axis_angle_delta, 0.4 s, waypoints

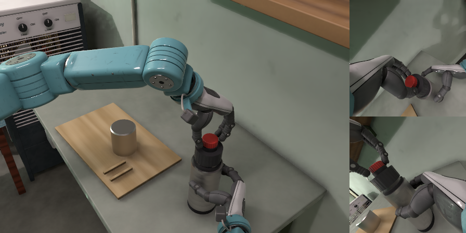R 622 47 105, 1 98 -17, 100 -1 1, 64, tips 15 8 124, 20 88 125, 5 88 125. L 623 51 220, 1 0 -100, -98 20 -1, 39, tips 15 -20 124, 21 -74 126, 4 -74 125. Camera 217 -274 673, 54 58 -61, 75 -65 4

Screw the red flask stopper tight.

right position: 0.0 0.0 0.0; rotation: -0.05 0.25 0.97 0.4; gripper: 5.0; thumb: 0.2 3.8 -0.8; index: 0.0 -2.4 -0.3; middle: 0.0 -1.4 -0.2
left position: 0.0 0.0 0.2; gripper: 2.7; thumb: 0.0 -0.4 0.0; index: 0.0 0.9 0.0; middle: 0.0 0.8 0.0
